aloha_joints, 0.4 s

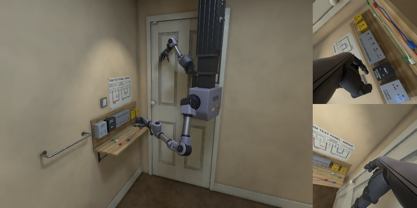R joints 139 -17 14 4 -115 19, 514 -74 1561, 0 0 -100, 100 0 0, 96, tips 15 -12 123, 26 105 124, 5 106 125, -16 106 122, -40 102 103. L joints -18 26 121 -58 -30 -1, 471 418 1011, 60 80 -3, -79 59 -20, 15, tips 15 -25 124, 22 -67 126, 5 -43 75, -11 -40 66, -27 -38 60. Torso joints 565. Base. Camera -590 1329 1532, 64 -73 -24, -76 -65 0
[-0.307, 0.446, 2.105, -1.012, -0.517, -0.022, 0.16, 0.015, -0.025, 0.124, 0.022, -0.067, 0.126, 0.005, -0.043, 0.075, -0.011, -0.040, 0.066, -0.027, -0.038, 0.060, 2.419, -0.301, 0.248, 0.066, -2.011, 0.324, 1.00, 0.015, -0.012, 0.123, 0.026, 0.105, 0.124, 0.005, 0.106, 0.125, -0.016, 0.106, 0.122, -0.040, 0.102, 0.103, 0.565, 0.000, 0.000, 0.000]

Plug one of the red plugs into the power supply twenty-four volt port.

[-0.360, 0.243, 2.097, -1.034, -0.722, 0.157, 0.16, 0.014, -0.026, 0.124, 0.022, -0.067, 0.125, 0.005, -0.043, 0.075, -0.011, -0.040, 0.066, -0.027, -0.038, 0.060, 2.419, -0.301, 0.246, 0.066, -2.010, 0.324, 1.00, 0.015, -0.012, 0.123, 0.026, 0.105, 0.124, 0.005, 0.106, 0.125, -0.016, 0.106, 0.122, -0.040, 0.102, 0.103, 0.565, 0.000, 0.000, 0.000]
